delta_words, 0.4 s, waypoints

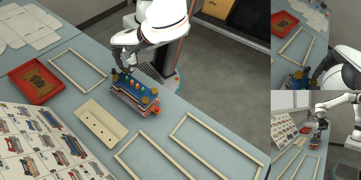R -31 460 424, -1 100 -1, -67 0 75, 8, tips 19 47 176, 23 86 177, 10 64 88, -14 61 79, -31 59 72. Base. Camera 561, 2 82 58, 100 -2 0

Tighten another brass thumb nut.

R right 1 cw 1 close 8t507526492i503478492m500500500r499500500l501500500 B500500500
